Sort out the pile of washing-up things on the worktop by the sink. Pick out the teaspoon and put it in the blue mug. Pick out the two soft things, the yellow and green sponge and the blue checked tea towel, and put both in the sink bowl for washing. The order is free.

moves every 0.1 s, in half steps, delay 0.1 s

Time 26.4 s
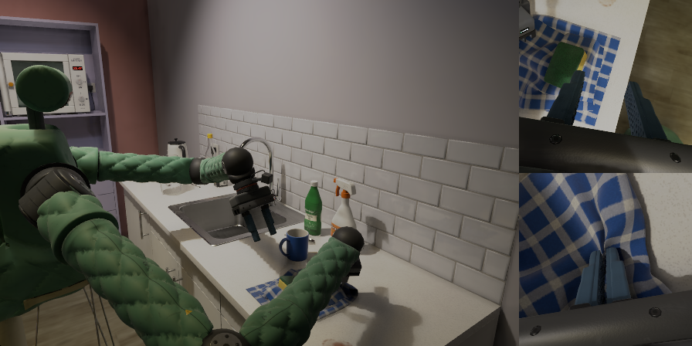C515 R557653494498587549600500505005e482609366 L504603469536586464420508441044e437589601

hold
R496498501500500500540 L497496499500500500540
R497492502500500500540 L498498501500500500540
R497488502499500498540 L505506504500500500540
R497482499499500498539 L512516507500502500540
R502464492 L519526507498502501524
R507442481 L524534508
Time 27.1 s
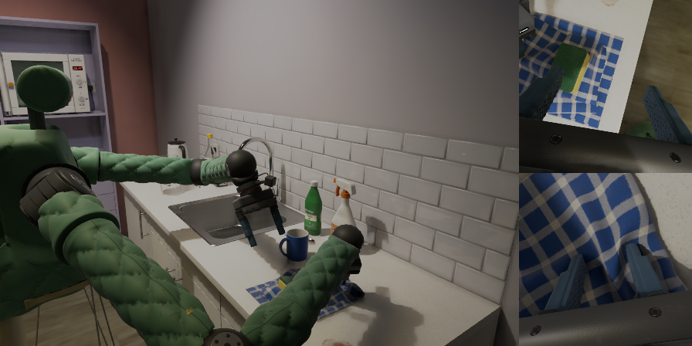C515 R557651494498587548600499505045e482608366 L507605470535586463420508441098e437590601

R512420463500502500500 L530540509497502502500
R513410448500508500500 L531544510
R513412426500524500500 L534546511497504502500
R509426412500540500500 L533544509
R507436403503550501500 L534548511497502502500e498540482
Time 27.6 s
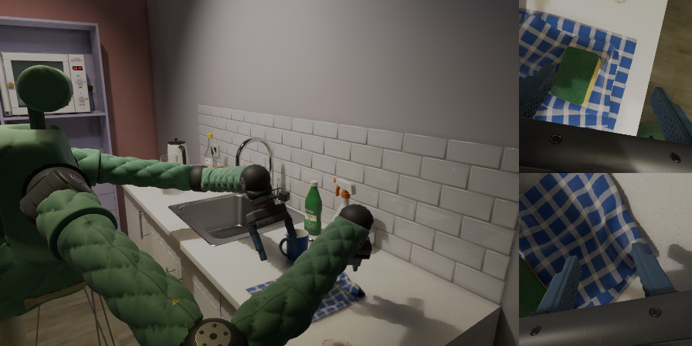C515 R561631480504588548600499493055e479598359 L516617473532586460418504443102e436597601

R505446407503550501500 L530546509497502502500e500538478
R506448409502550499500 L529548512498504504500e500534478
R508448411500550500500 L528544510
R506450412500548500500 L523540509498502501500
R503454418502540499500 L517532508
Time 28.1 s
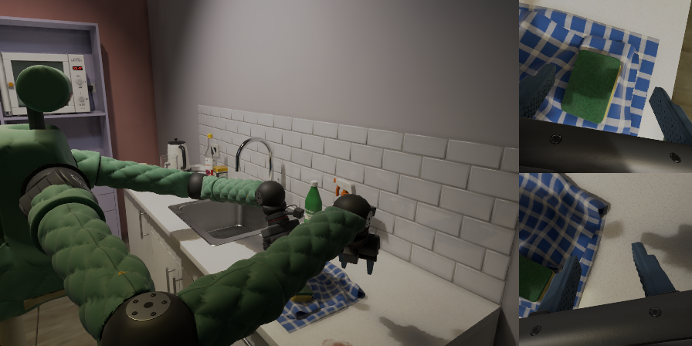C515 R564617453527587541584500445055e462570338 L525631475528586458416501445102e434606598

R501460434502528499500 L513522506
R501470451500520500500 L509516503500500500500
R499486477
hold
R498498501
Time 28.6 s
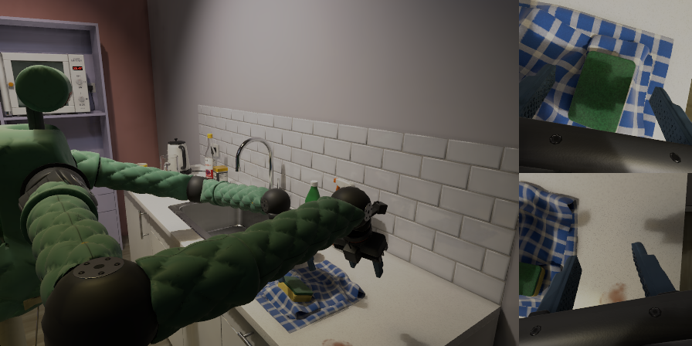C515 R565611443533587537574500433055e455559334 L527635476528586458416500445102e434607597

hold
L496500501
L496518501
R496496501 L496538501
L496554501
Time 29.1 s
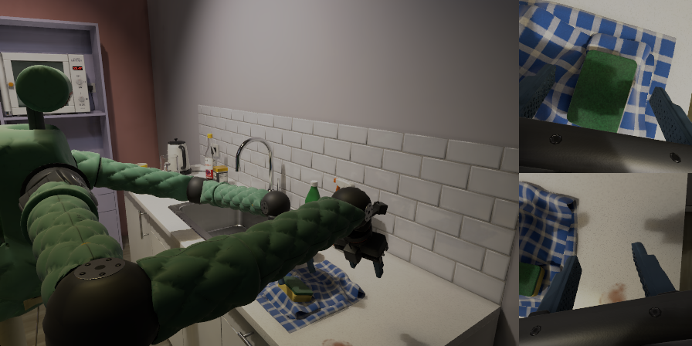C515 R565611443533587537574500433055e455559334 L527640476528586458416501445102e433610597

L497558499
L497548499
L496536501
L497524502
L498520501
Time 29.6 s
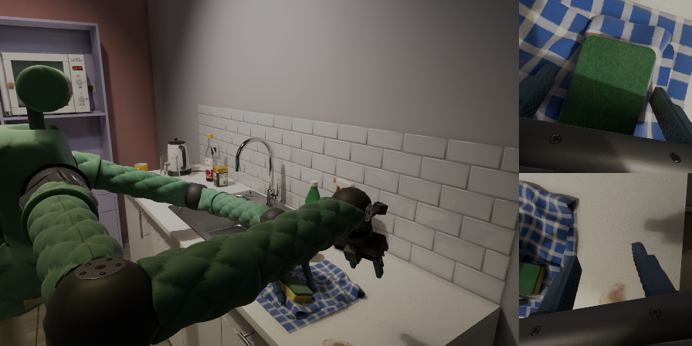C515 R565611443533587537574500433055e455559334 L527652476528586458416501445102e432615597

L497510499
hold
hold
L497502499500500500490
L497502499500500500490
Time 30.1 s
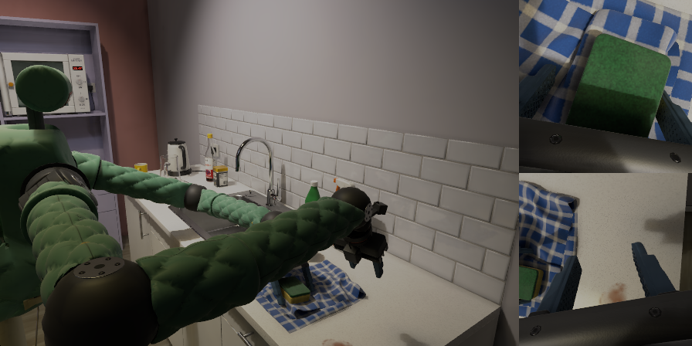C515 R565611443533587537574500433055e455559334 L527653476528586458416501445102e431616597

L497502499500500500490
hold
L496502501500500500490
L496502501500500500490
L497502499500500500490
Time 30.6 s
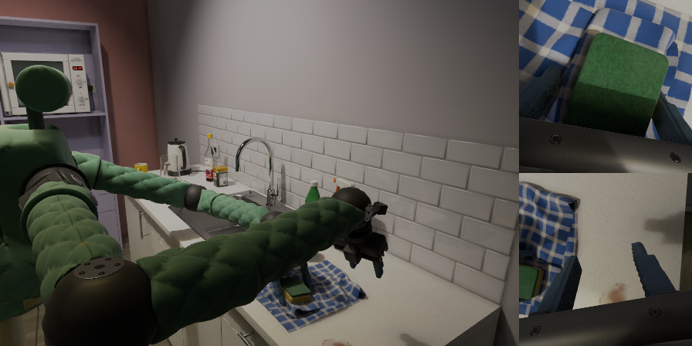C515 R565611443533587537574500433055e455559334 L527653476528586457416500445083e431617597

L497502499500500500490
L497502499500500500490
L497502499501500502495
hold
hold
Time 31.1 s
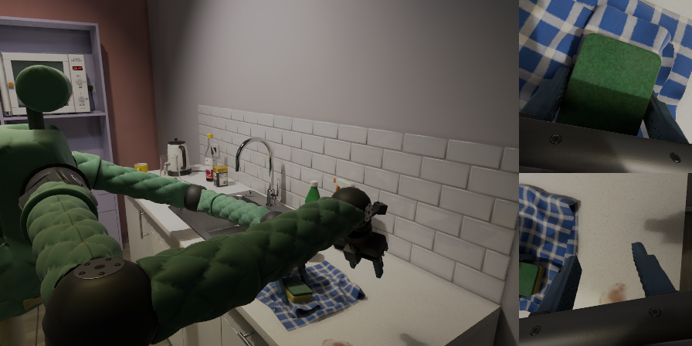C515 R565611443533587537574500433055e455559334 L527653476528586457416500445070e431616597

hold
hold
L496502501500500500490
L496502501500500500490
L496502501500500500490
L497502499500500500490
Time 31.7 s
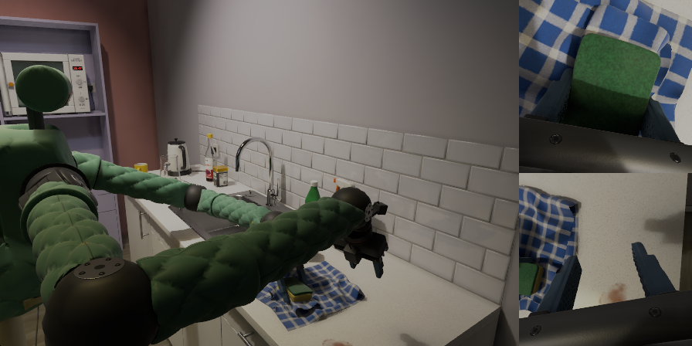C515 R565611443533587537574500433055e455559334 L527653476528586457416501445055e431616597

L497502499500500500490
L497502499500500500490
L496502501501500502490
L496502501501500502490
L497502499500500500490
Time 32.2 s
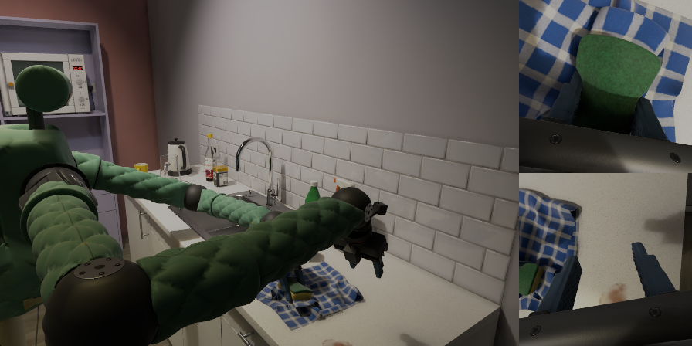C515 R565611443533587537574500433055e455559334 L527653476528586458416501445043e431616597

hold
L496500501
L496484501
L497462499
L497432499
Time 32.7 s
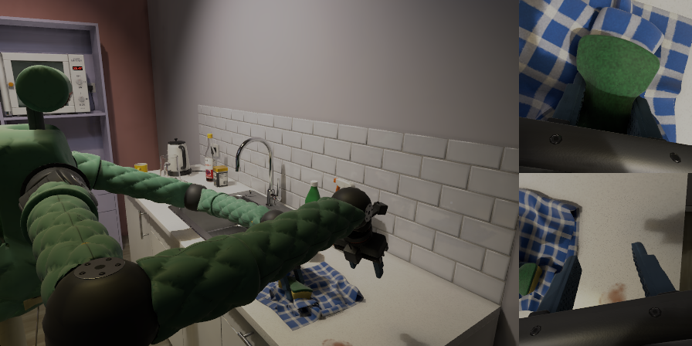C515 R565611443533587537574500433055e455559334 L527652476528586458416501445038e431616597

L496408501
L495398503
L493394504e518456491
L494392509
L494394513
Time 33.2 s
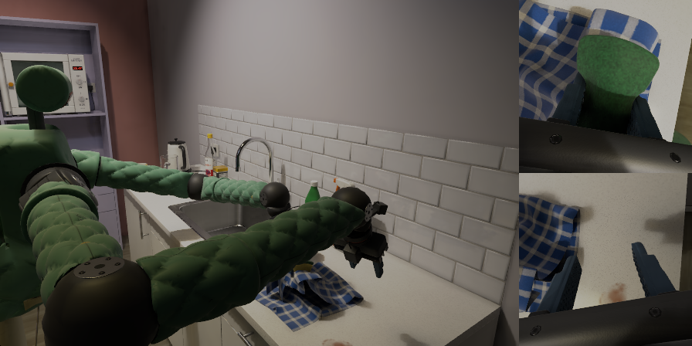C515 R565611443533587537574500433055e455559334 L527628476528586458416501445038e434605598

L493394519
L490398521
L490414521
L492430517
L495458511
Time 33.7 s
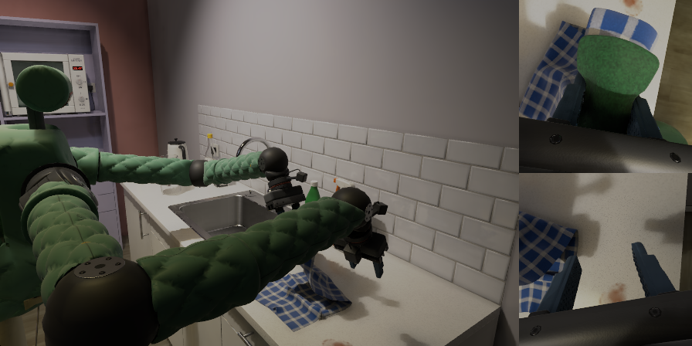C515 R565611443533587537574500433055e455559334 L525604481528586458416501445038e436591602

hold
hold
hold
L496496501
hold
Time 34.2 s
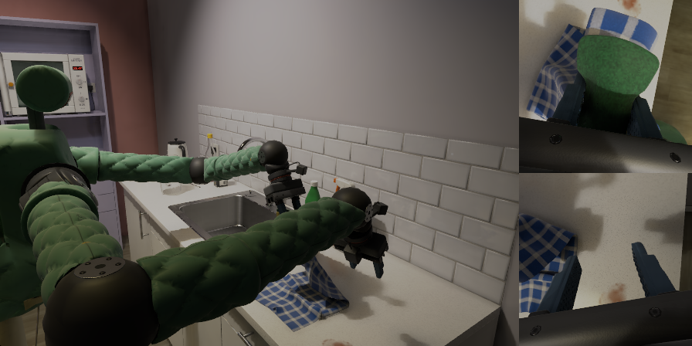C515 R565611443533587537574500433055e455559334 L525600482528586457416500445038e436589602

hold
hold
hold
hold
hold
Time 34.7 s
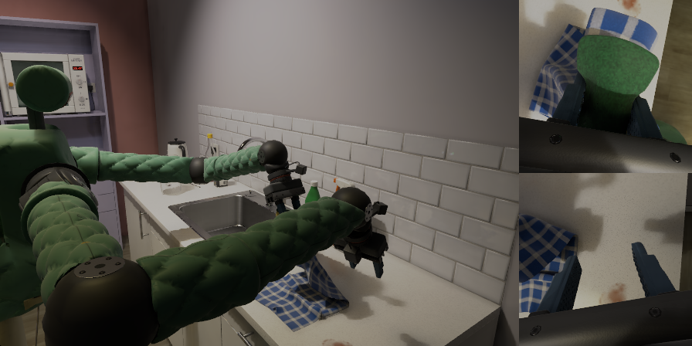C515 R565611443533587537574500433055e455559334 L525600482528586458416500445038e436589602

hold
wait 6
L493474500
L488448503
L482424505497498499500
L479410505496496498500e507470493
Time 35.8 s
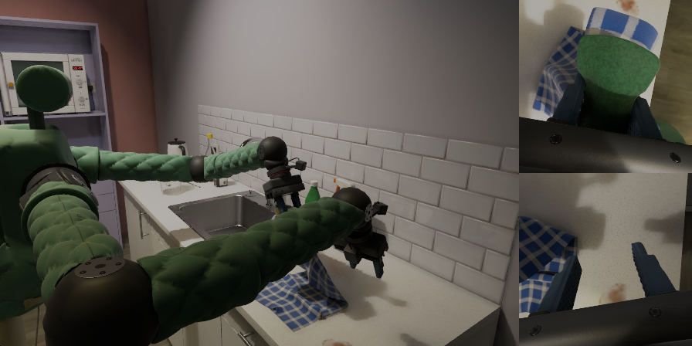C515 R565611443533587537574500433055e455559334 L524594482528586458417500445038e437584603

L476396504496496498500
L476384507495494496500
L474378508495494496500
L469380511495494496500
L466380521495494496500
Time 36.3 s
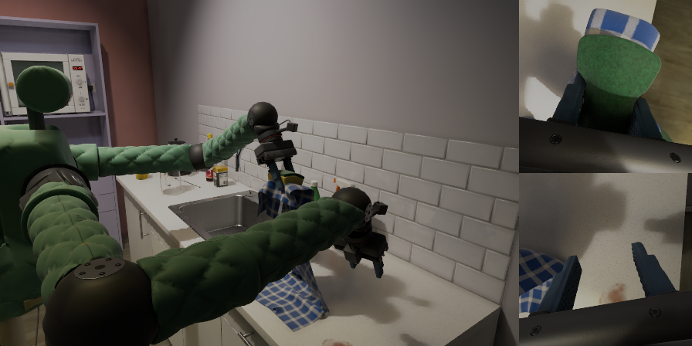C515 R565611443533587537574500433055e455559334 L519568484532583456419500441038e437573605

L459382532495494496500e493452512
L450396548496494498500e487460523
L442406561496492498500e480464535
L436422574499492498500e471474551
L432438582499492498500
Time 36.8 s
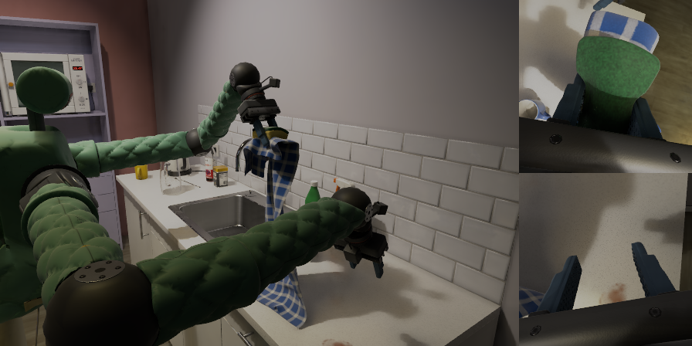C515 R565611443533587537574500433055e455559334 L506538495539580455424500436038e430558616

L430454590499490498500
L429466596500490500500
L428472601500490500500
L430476600498490501500
L431480602498490501500e444516567
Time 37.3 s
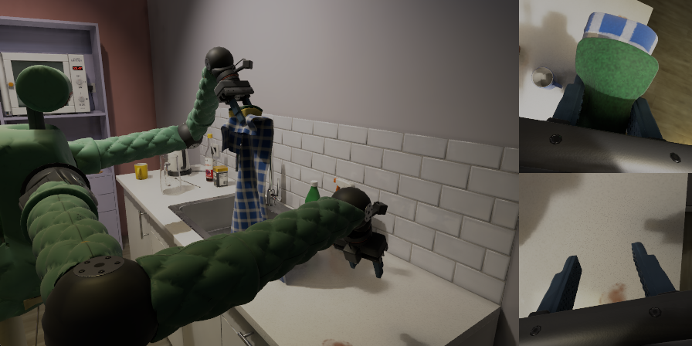C515 R565611443533587537574500433055e455559334 L490529517543580457429501429038e419557633

L433480605500490500500e441522566
L435482608499492498500e434518566
L438484609500492500500e429520567
L442486611500492500500
L447488611500490500500
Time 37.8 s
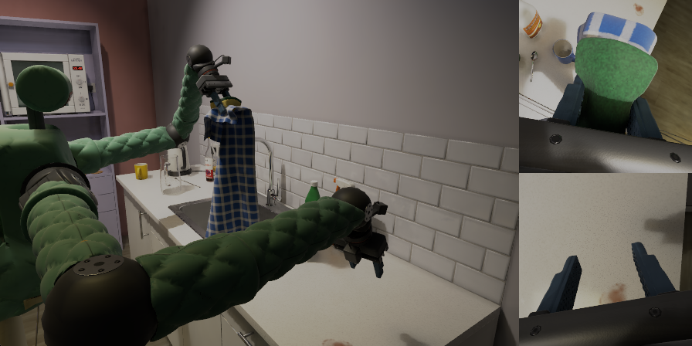C515 R565611443533587537574500433055e455559334 L472524548548579461436500423038e396561655

L449490614501488502500
L453492616501488502500
L457492618501486502500
L458494620501484502500
L460494620501484502500
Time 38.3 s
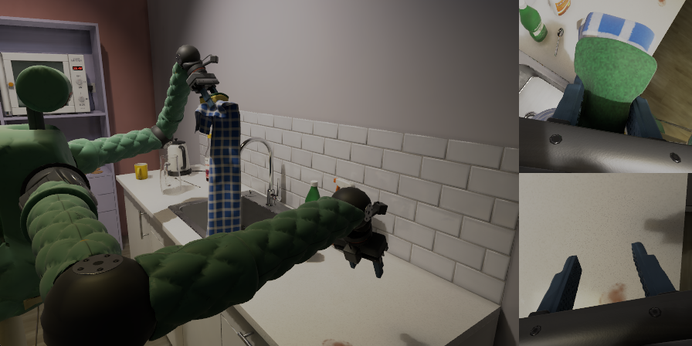C515 R565611443533587537574500433055e455559334 L460522578551579467445500416038e372565670

L465496620501484502500
L467498623501484502500
L468498620501484502500
L468498620501482502500
L467498619501484502500
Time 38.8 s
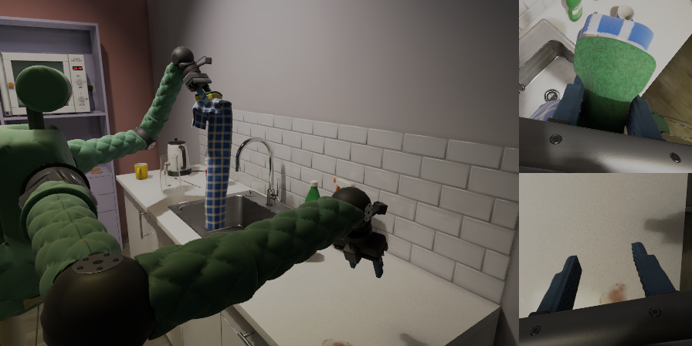C515 R565611443533587537574500433055e455559334 L451522611555580475458500409038e349568679

L468498610501486502500
L470498599501488502500
L475498584503490501500
L479498569502492499500
L482496553500494500500
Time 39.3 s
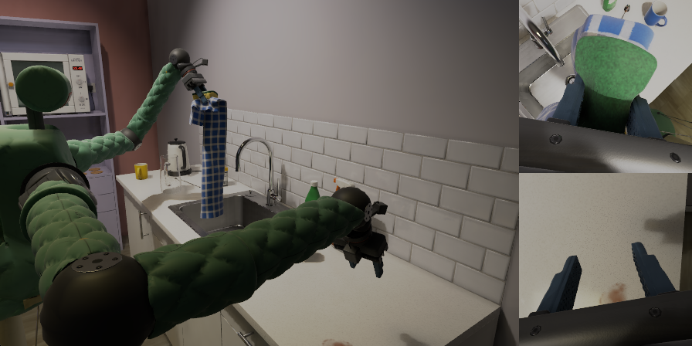C515 R565611443533587537574500433055e455559334 L444522637556581482469500405038e334570682

L487496535
L491498518
L496498508
hold
hold
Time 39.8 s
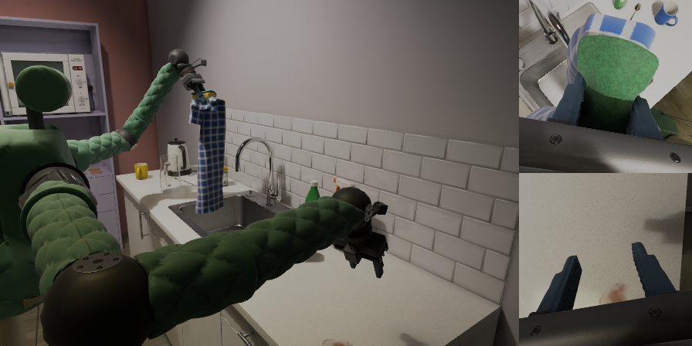C515 R565611443533587537574500433055e455559334 L443522643556581482470500404038e331570682

hold
hold
hold
hold
hold
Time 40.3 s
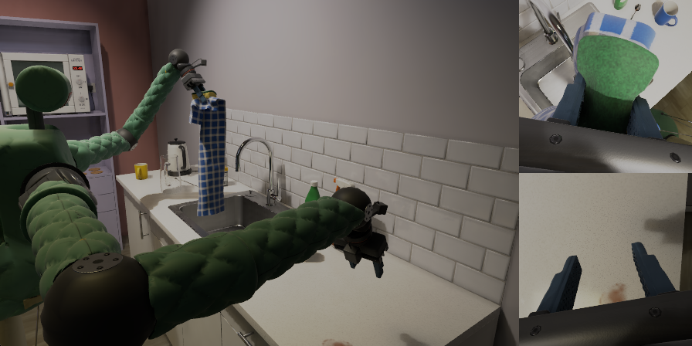C515 R565611443533587537574500433055e455559334 L443522643556581482470500404038e331570682

hold
hold
hold
hold
hold
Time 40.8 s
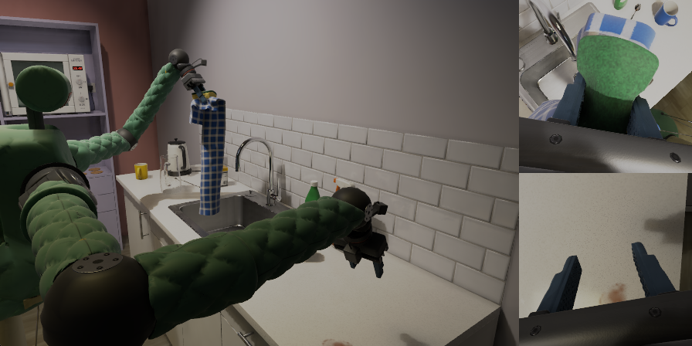C515 R565611443533587537574500433055e455559334 L443522643556581482470500404038e331570682

hold
hold
hold
hold
hold
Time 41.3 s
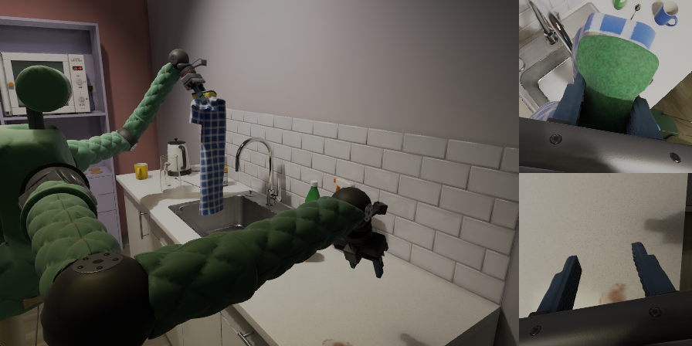C515 R565611443533587537574500433055e455559334 L443522643556581482470500404038e331570682

hold
hold
hold
hold
hold
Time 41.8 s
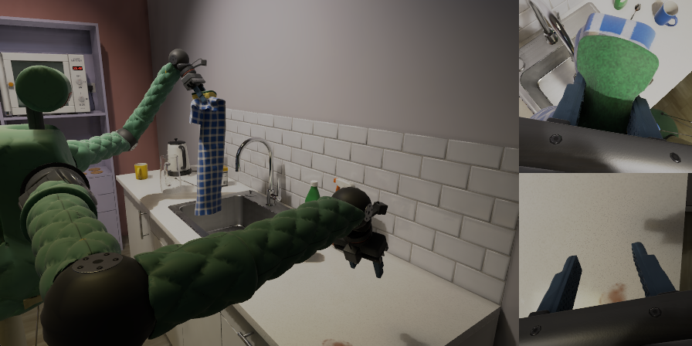C515 R565611443533587537574500433055e455559334 L443522643556581482470500404038e331570682

hold
hold
hold
hold
hold
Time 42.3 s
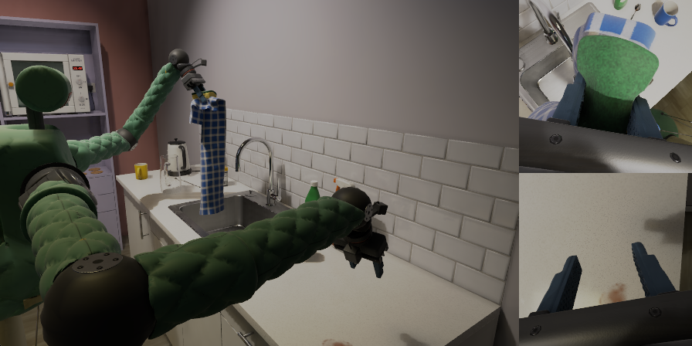C515 R565611443533587537574500433055e455559334 L443522643556581482470500404038e331570682

hold
hold
hold
hold
hold
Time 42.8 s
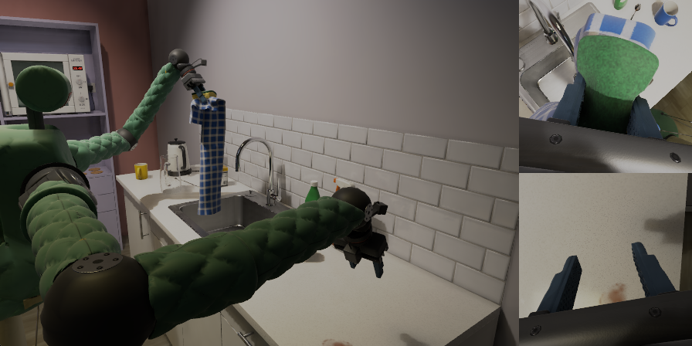C515 R565611443533587537574500433055e455559334 L443522643556581482470500404038e331570682

hold
hold
hold
hold
hold
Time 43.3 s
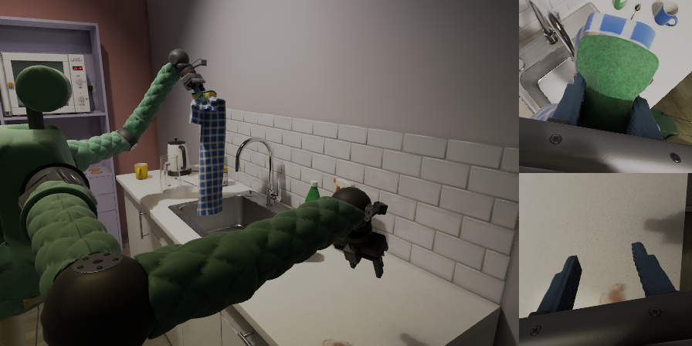C515 R565611443533587537574500433055e455559334 L443522643556581482470500404038e331570682

hold
hold
hold
hold
hold
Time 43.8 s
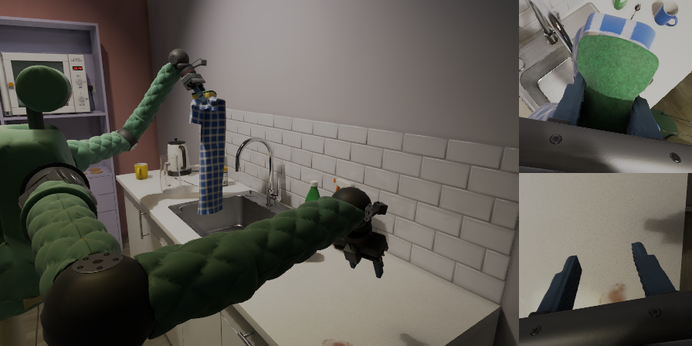C515 R565611443533587537574500433055e455559334 L443522643556581482470500404038e331570682

hold
hold
hold
hold
hold
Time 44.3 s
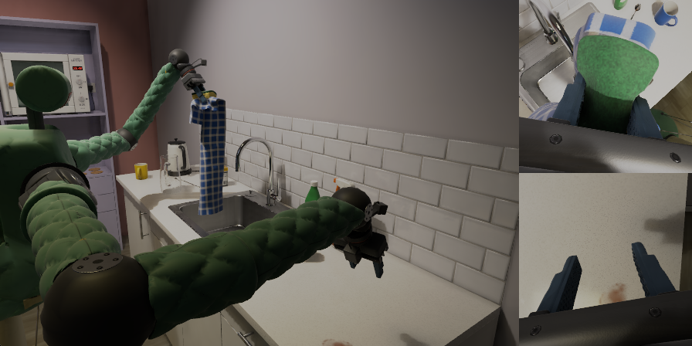C515 R565611443533587537574500433055e455559334 L443522643556581482470500404038e331570682

hold
hold
hold
hold
hold
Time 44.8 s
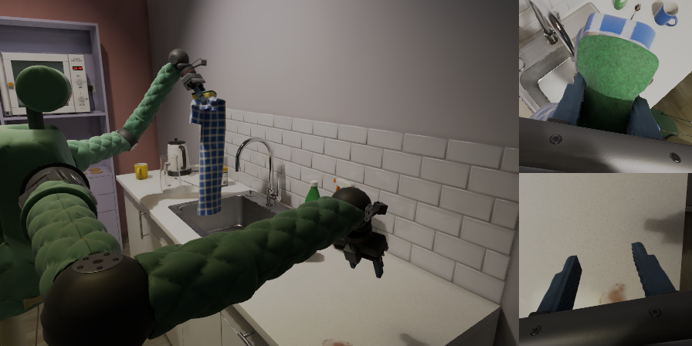C515 R565611443533587537574500433055e455559334 L443522643556581482470500404038e331570682

hold
hold
hold
L501526502500498500500
L506558506501498502500
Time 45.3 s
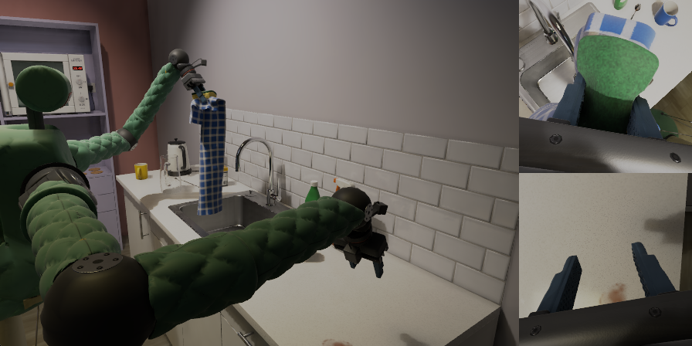C515 R565611443533587537574500433055e455559334 L443522643556581482470500404038e331571682

L510584508
L511600509501500502500
L508610509501498504500
L505610504
L501608502502498503500
